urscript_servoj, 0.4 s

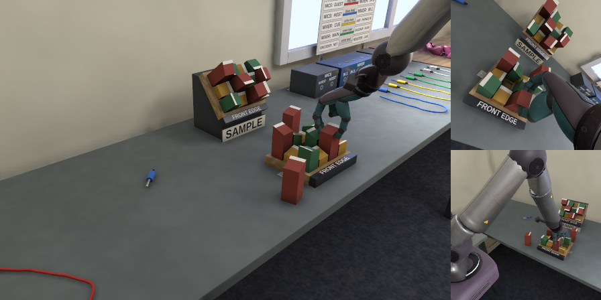R joints 42 47 20 105 -33 -4 2, 555 -172 103, -1 -2 -100, 100 -1 -1, 33, tips 15 23 124, 23 71 125, 7 71 125, -10 43 56, -22 42 51. Torso joints 755. Base. Camera 96 614 502, 65 -60 -46, -67 -74 0
servoj([0.7250, 0.8289, 0.3546, 1.8335, -0.5714, -0.0739, 0.0295])
rq_move(167)
set_thumb([0.015, 0.023, 0.124])
set_index([0.023, 0.071, 0.125])
set_middle([0.007, 0.071, 0.125])
set_ring([-0.010, 0.043, 0.056])
set_little([-0.022, 0.042, 0.051])
set_torso([0.755])
set_base([0.000, 0.000, 0.0000])

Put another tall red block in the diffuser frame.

servoj([0.7161, 0.8337, 0.3454, 1.8325, -0.5681, -0.0823, 0.0293])
rq_move(207)
set_thumb([0.017, 0.037, 0.121])
set_index([0.023, 0.064, 0.124])
set_middle([0.006, 0.064, 0.123])
set_ring([-0.010, 0.044, 0.056])
set_little([-0.021, 0.041, 0.052])
set_base([0.000, 0.000, -0.0004])
